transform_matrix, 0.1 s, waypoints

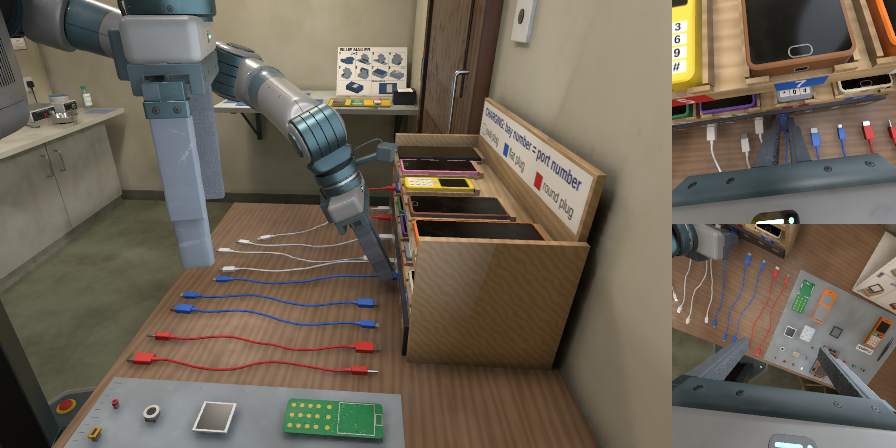R 466 -355 253, 0 0 -100, 0 -100 0, 128. L 711 -156 33, 41 -12 -90, -26 -97 1, 15. Camera 524 -717 416, 16 88 -45, 98 -18 0
right matrix: 1.000 -0.001 -0.001 0.466 -0.001 -1.000 0.003 -0.355 -0.001 -0.003 -1.000 0.253; gripper: 0.128
left matrix: 0.873 -0.258 0.413 0.711 -0.231 -0.966 -0.116 -0.156 0.429 0.006 -0.903 0.033; gripper: 0.015

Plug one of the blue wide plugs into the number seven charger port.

right matrix: 1.000 -0.001 0.000 0.465 -0.001 -1.000 0.002 -0.355 0.000 -0.002 -1.000 0.253
left matrix: 0.874 -0.266 0.407 0.710 -0.242 -0.964 -0.111 -0.155 0.422 -0.002 -0.907 0.033; gripper: 0.000
